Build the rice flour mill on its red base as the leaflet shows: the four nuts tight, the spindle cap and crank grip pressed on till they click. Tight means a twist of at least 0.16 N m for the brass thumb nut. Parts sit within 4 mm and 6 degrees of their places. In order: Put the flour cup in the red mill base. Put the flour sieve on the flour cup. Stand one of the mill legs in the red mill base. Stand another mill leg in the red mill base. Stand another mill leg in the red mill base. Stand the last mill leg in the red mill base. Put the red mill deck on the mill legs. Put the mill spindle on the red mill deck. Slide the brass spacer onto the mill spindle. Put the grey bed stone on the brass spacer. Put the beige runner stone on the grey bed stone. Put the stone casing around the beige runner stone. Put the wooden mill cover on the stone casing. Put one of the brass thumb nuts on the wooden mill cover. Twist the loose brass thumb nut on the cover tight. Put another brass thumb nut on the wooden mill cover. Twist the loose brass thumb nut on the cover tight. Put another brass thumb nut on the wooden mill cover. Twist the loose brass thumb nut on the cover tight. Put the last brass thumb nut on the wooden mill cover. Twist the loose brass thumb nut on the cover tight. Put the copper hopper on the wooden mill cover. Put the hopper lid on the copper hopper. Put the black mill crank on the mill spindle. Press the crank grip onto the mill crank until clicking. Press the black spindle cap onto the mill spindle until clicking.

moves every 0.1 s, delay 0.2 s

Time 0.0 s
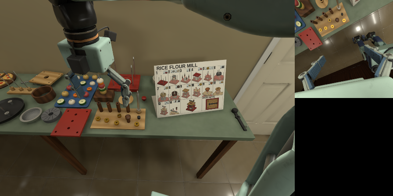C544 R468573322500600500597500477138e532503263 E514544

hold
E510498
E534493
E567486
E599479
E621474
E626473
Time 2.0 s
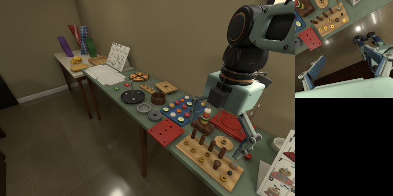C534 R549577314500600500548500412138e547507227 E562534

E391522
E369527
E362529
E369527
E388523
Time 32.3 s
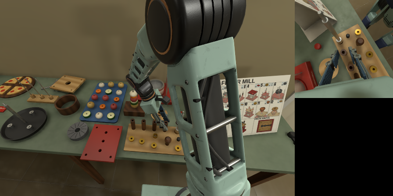C546 R524640342544588485470499404034e515514296 E504546

hold
R500498500
R500491500
R500483500
R500480500
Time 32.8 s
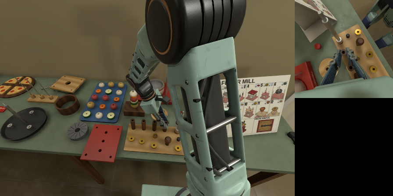C546 R524640342544588485470499404020e515514296 E504546

R500482501500500500500
R500490501
R500497500500500500500
hold
hold
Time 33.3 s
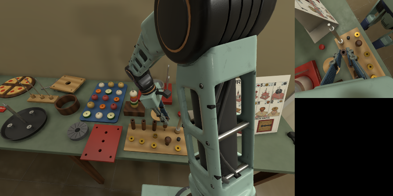C546 R523631342544589486471499404020e518511292 E504546

R498496508500494500500
R495490518500488500500
R491484529500480500500
R489480539500473500500
R487476548501468500500
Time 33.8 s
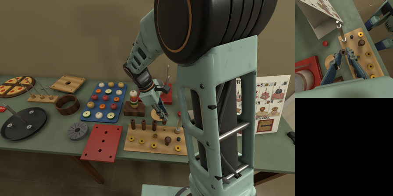C546 R522628347545589491483499401020e518511291 E504546

R486473552501465500500
R485472553501463500500
R484471554501462500500
R484471554501463500500
R484471554501463500500
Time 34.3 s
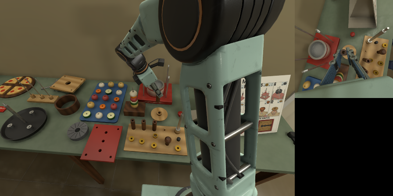C546 R515614374541589520545499411020e519510291 E504546

R485472554501463500500
R484472554501462500500
R484472554501462500500
R485474552501464500500
R486475548501467501500
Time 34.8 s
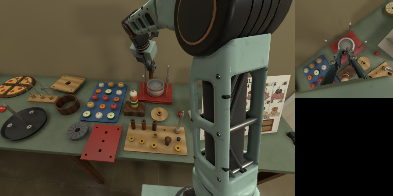C546 R506598403519589542592499461020e524512295 E504546

R488479542501471501500
R490485531501478501500
R494490520501486501500
R497495509501493500500
hold
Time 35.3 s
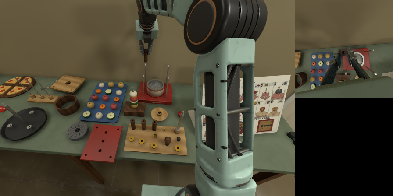C546 R500587425495588547599499512020e532519309 E504546

R499500500
hold
R500502500
R500507500499500501500
R501512500
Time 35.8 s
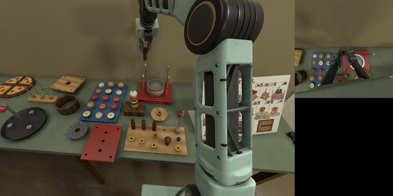C546 R499586426493588547599499516020e533521311 E504546

R501514500
R500512500
R500513499
R500518499
R500526500
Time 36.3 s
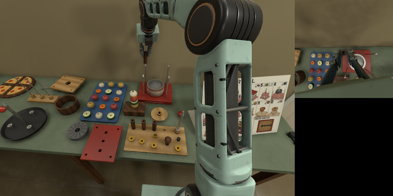C546 R500592426492588546599500516020e533521312 E504546

R500532500
R500535499
R500535499
R500534499
R500535499
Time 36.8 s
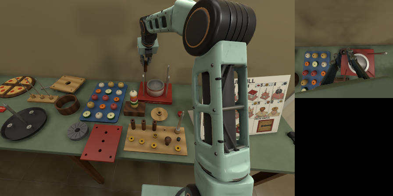C546 R500608426492588546599500516019e533523314 E504546

R500536499
R500535499
R499529499500499500500e501510510
R500523499
R500517499
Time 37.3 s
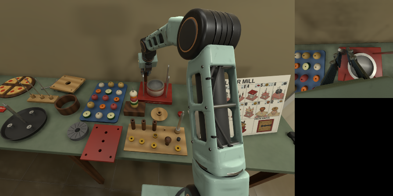C546 R500627426493588546599500516020e531528319 E504546

R500512499
R500506499
hold
hold
R500500499499500500518
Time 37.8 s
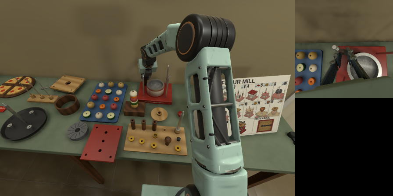C546 R500634426492588547599500517019e531531321 E504546

hold
hold
R500499500
hold
hold
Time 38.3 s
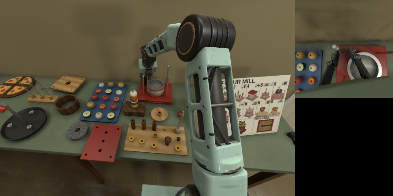C546 R500634426492588546599500517038e532531322 E504546

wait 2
R501491495
R502480490
R503468484
R503461481500502500500
R503454479500508500500
R503448476500516500506
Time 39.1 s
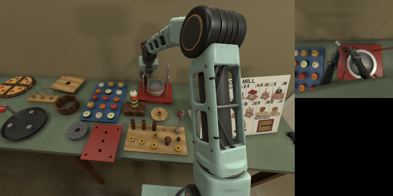C546 R500626422492588546599500517038e533525316 E504546

R504446468499526500500
R505447459499534500500
R507460448499537499500
R508474440499537499500
R508491435499536500500
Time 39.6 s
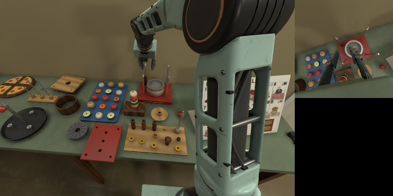C546 R503599405509588546598501480044e527511295 E504546

R508507433499536500500
R508523436499536499500
R508535440499537499500
R507545446499537499500
R506550451498535500500e488507516
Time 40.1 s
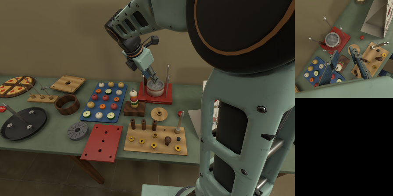C546 R507597371535589531564501423044e523505279 E504546

R505549458498531500500
R504544466499527500500
R502533476500519500500
R501522485500512500500
R501510493499506501500
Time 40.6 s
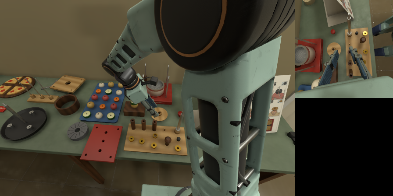C546 R509622346546589504508501400044e517509285 E504546

R500503498
hold
R500500500500500500500
R500501501
R500507501
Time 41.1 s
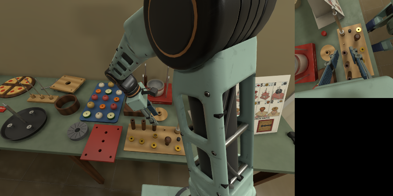C546 R510628342546589498497500400044e515510288 E504546

R499515501
R499520501
R500522500
R501519500
R500514500500500500500
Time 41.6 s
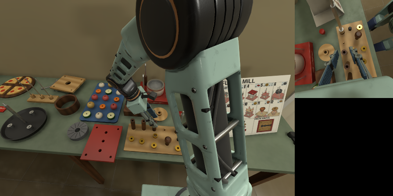C546 R510635342546589498496500400044e513512291 E504546

R500506500
R500502500
hold
R500500500500500500466
hold
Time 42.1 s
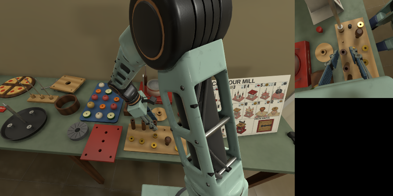C546 R510640342546589498496500400044e510514294 E504546

hold
hold
hold
hold
R500498500
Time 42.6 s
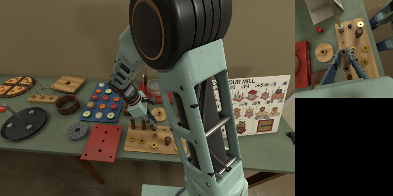C546 R510640342546589498496500400021e510514294 E504546

R500491500
R500483501
R500480501
R500482500
R500490499
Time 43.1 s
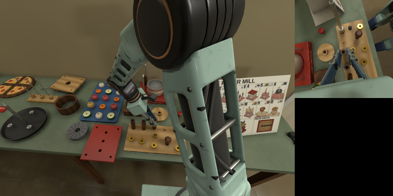C546 R510634343546589498496500400021e512513292 E504546

hold
hold
R501492505500497500500
R503481510500493500500
R505470515500490500500
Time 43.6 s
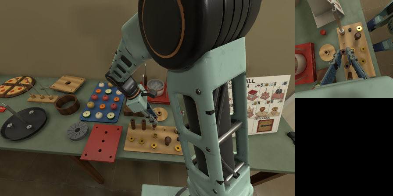C546 R510631343547588498497500400021e514511289 E504546

R506461521500486500500
R507453526499483499500
R508448530500480499500
R510448533500479499500
R511448536500479499500
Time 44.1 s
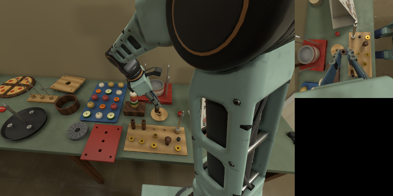C546 R513610353545589509522499402020e520507282 E504546

R511452540500478500500
R512457543500478500500
R514469544501480499500
R514481546501481499500
R515493550501481499500
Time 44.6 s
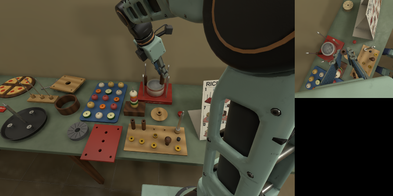C546 R519584375538589526559499419020e527504278 E504546

R517501555501481500500
R518506558501481500500
R517508558501481500500
R516509553501482500500
R513509545501485500500
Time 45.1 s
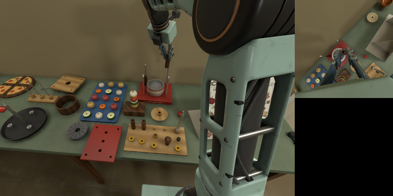C546 R528582403527589537583498445020e528509290 E504546

R509507533502489500500
R506505522502493500500
R502503510501496500500
hold
hold
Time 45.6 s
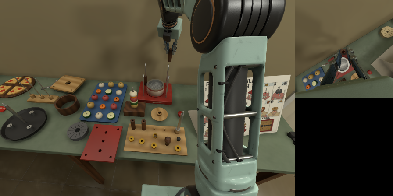C546 R534585422518588543593498464020e532516305 E504546

hold
R499507500
R499514501
R499515501
R500513500
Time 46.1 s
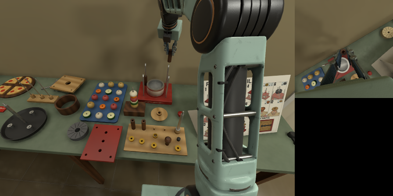C546 R534588422518588543593499464020e532517306 E504546

R500514499
R500517500
R500524500
R500531499
R500534499
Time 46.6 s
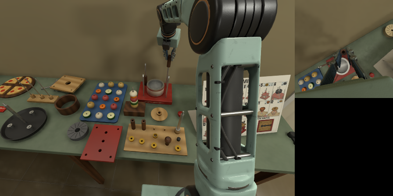C546 R534596423518588543593498464020e532518307 E504546

R500535499
R500536499
R499535499
R499536499
R500535500
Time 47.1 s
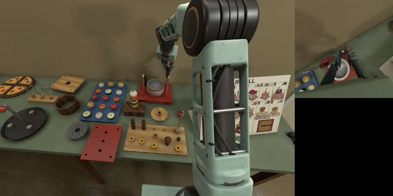C546 R534616422518588543593498464019e531521311 E504546

R500530500
R500523499
R500517499
R500512499
R500506500499500500500
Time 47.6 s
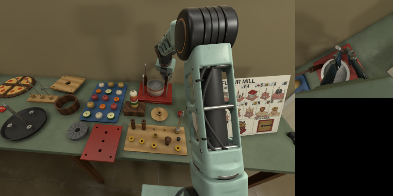C546 R534632422518588543593499464019e528526316 E504546

hold
hold
R500501499
R500501499500500500518
hold
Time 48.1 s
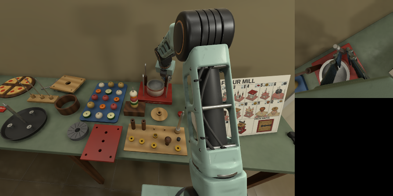C546 R533634422518588543593498464019e528527318 E504546

hold
hold
hold
hold
R498491496
R496482492
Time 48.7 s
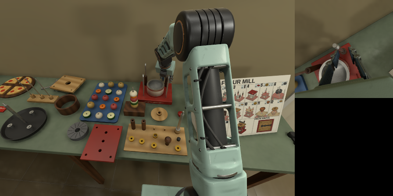C546 R534634422518588543593498464038e528527318 E504546

R495472487e506484483
R494466484e506481478
R494459482499503501500
R490455480498506502506
R488451477498511502500
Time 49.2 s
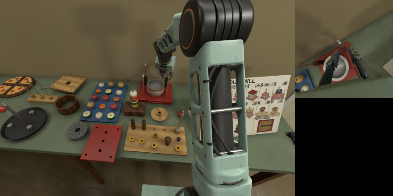C546 R532623417518588543593498464038e529520310 E504546

R486450471497515503500
R482456462497518503500
R478465454497519503500
R474479447496519503500
R474491444496518503500
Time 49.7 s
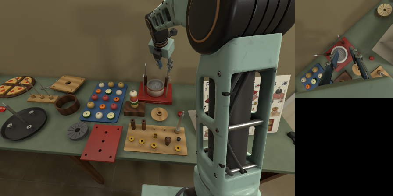C546 R524598401522591536583502445044e527511294 E504546

R474506444497518503500
R474518445497518504500
R476529449496518504500
R478537453496518504500
R479544456496518503500
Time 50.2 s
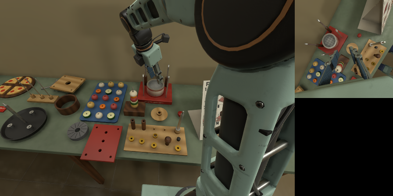C546 R510596372526593524560503420044e526505279 E504546

R481545460496517503500
R484543466497515503500
R487538473498512503500
R491529480498509503500
R494518488498506502500
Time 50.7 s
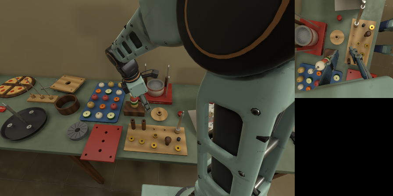C546 R500618349526596510532501405044e521506279 E504546

R498509494
hold
hold
hold
R499507501
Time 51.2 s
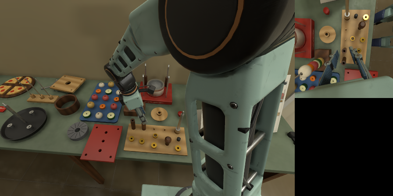C546 R497627343525597506523500403044e519507282 E504546

R499516501
R500522500
R500523500
R500519500
R500514500
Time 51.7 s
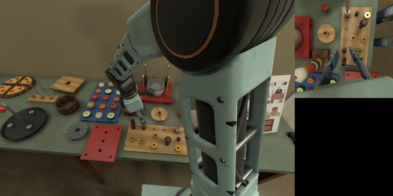C546 R497633343525597505523500403044e516509285 E504546

R500507500
hold
hold
R500499499500500500466
hold
